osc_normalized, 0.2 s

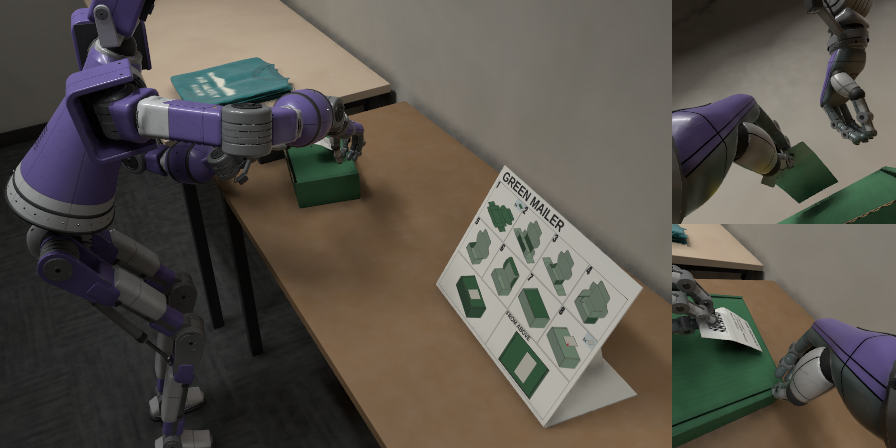R 556 -117 914, -5 15 -99, 78 62 5, 7, tips 15 36 125, 21 58 126, 4 58 125, -12 59 122. L 493 -10 926, 95 -6 -31, -31 3 -95, 0, tips 15 -42 124, 21 -53 125, 5 -54 124, -12 -50 121. Base. Camera 137 -1655 1818, 20 80 -57, 96 -29 -7

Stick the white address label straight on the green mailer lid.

[0.000, 0.000, 0.000, 0.000, 0.000, 0.000, 0.85, 0.000, 0.000, 0.000, 0.000, 0.000, 0.000, 0.000, 0.000, 0.000, 0.000, 0.000, 0.000, -0.006, -0.002, -0.013, 0.000, -0.001, -0.019, 0.99, 0.000, 0.000, 0.000, 0.000, 0.000, 0.000, 0.000, 0.000, 0.000, 0.000, 0.000, 0.000, 0.000, 0.000, 0.000]
